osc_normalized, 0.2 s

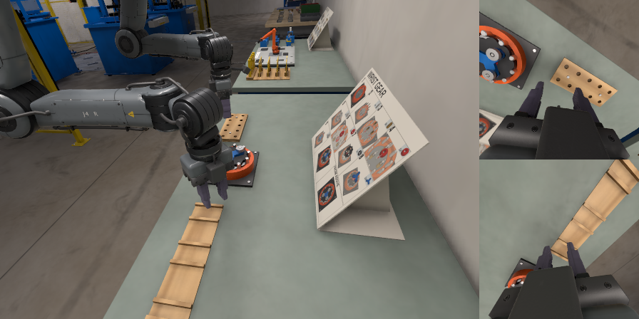R 310 -249 118, 0 0 -100, -71 -70 0, 32. L 240 171 129, 0 1 -100, -35 94 0, 60. Base. Camera 467 -615 506, -19 78 -59, 98 18 -7

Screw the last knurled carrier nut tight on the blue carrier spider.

done
